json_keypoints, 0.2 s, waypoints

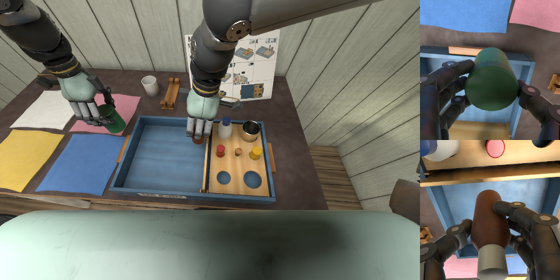R 402 40 999, 0 17 -99, -100 5 1, 39, tips 0 -29 144, 23 14 146, 0 28 147, -23 19 147. L 446 333 1008, -1 0 -100, 100 -6 -1, 53, tips 0 37 144, 23 -27 147, 0 -33 146, -23 -22 146. Base. Head 0 58. Camera 131 7 1366, 52 -1 -85, 0 -100 1
{"right": {"points": [401.4, 20.3, 1117.6, 431.1, 38.6, 999.0, 372.0, 41.7, 999.4], "thumb": [0.0, -28.7, 144.4], "index": [23.0, 13.6, 146.4], "middle": [0.0, 28.1, 146.5], "ring": [-23.0, 19.5, 146.6]}, "left": {"points": [446.6, 333.5, 1128.3, 482.0, 331.1, 1008.1, 409.2, 335.2, 1008.6], "thumb": [0.0, 37.3, 144.4], "index": [23.0, -27.1, 146.7], "middle": [0.0, -33.3, 146.3], "ring": [-23.0, -21.6, 146.4]}, "base": [0.0, 0.0, 0.000], "head": [-0.001, 1.013]}

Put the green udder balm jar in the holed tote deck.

{"right": {"points": [396.2, 16.1, 1120.2, 419.2, 35.3, 1001.9, 375.0, 37.6, 1002.0], "thumb": [0.0, 2.9, 131.6], "index": [23.0, -2.6, 139.3], "middle": [0.0, 10.6, 141.5], "ring": [-23.0, 1.8, 139.8]}, "left": {"points": [441.5, 330.5, 1132.5, 470.7, 328.0, 1012.5, 412.0, 331.3, 1012.5], "thumb": [0.0, 4.0, 133.7], "index": [23.0, -7.3, 140.8], "middle": [0.0, -14.5, 142.4], "ring": [-23.0, -4.3, 140.6]}, "base": [-33.1, -24.4, 0.000]}
